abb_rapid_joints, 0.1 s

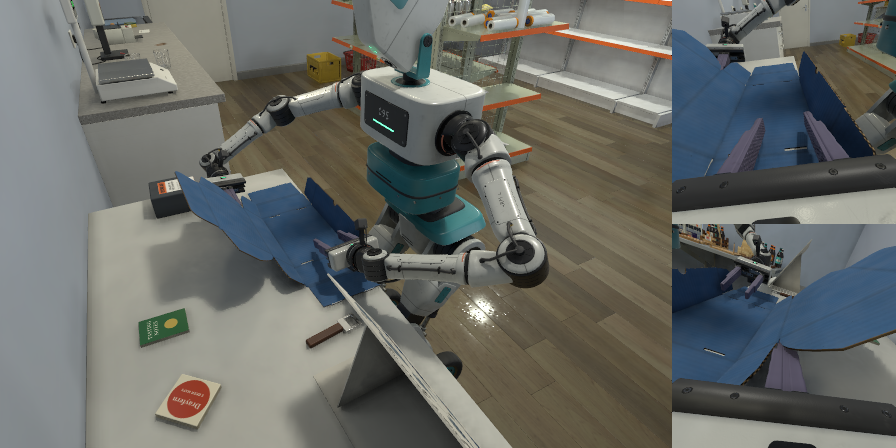R joints 68 43 -96 48 -10 82 -123, 528 -179 829, -6 97 -24, 99 10 14, 0. L joints 45 64 -78 114 139 -35 90, 345 51 820, -1 -94 -35, -100 0 3, 64. Torso joints 291. Base. Camera 748 871 1522, -38 -72 -58, -88 47 -1
T_ROB_R: MoveAbsJ [68.1,42.8,-95.8,48.4,-9.9,81.7,-123.4], vmax, fine, tool0;
T_ROB_R: g_MoveTo 0.0;
T_ROB_L: MoveAbsJ [45.1,63.5,-77.9,114.3,139.1,-35.2,90.2], vmax, fine, tool0;
T_ROB_L: g_MoveTo 64.0;
Set_torso [290.8];
Set_base [0.0,0.0,0.0];

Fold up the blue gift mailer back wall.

T_ROB_L: MoveAbsJ [43.3,63.3,-77.2,113.7,139.9,-35.0,87.7], vmax, fine, tool0;
T_ROB_L: g_MoveTo 54.0;
Set_base [-0.1,0.0,0.0];
